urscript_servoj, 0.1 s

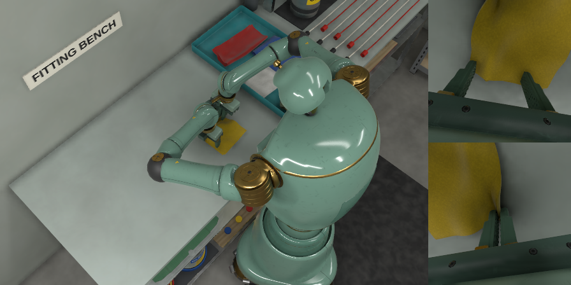R joints 82 24 -99 94 94 -79 3, 504 -55 776, 3 14 -99, 100 6 4, 5. L joints 80 26 -99 103 91 -84 22, 464 60 777, 3 -11 -99, -99 -11 -2, 72. Torso joints 287. Base. Camera -161 704 2330, 34 -36 -87, -72 -69 1
servoj([1.4361, 0.4155, -1.7292, 1.6407, 1.6380, -1.3807, 0.0482]) # right
rq_move(243) # right
servoj([1.4028, 0.4602, -1.7247, 1.8015, 1.5806, -1.4609, 0.3797]) # left
rq_move(88) # left
set_torso([0.287])
set_base([0.000, 0.000, 0.0000])

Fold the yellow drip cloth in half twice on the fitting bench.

servoj([1.4345, 0.4085, -1.7237, 1.6124, 1.6797, -1.3864, 0.0221]) # right
rq_move(244) # right
servoj([1.3990, 0.4594, -1.7253, 1.7938, 1.5794, -1.4580, 0.3724]) # left
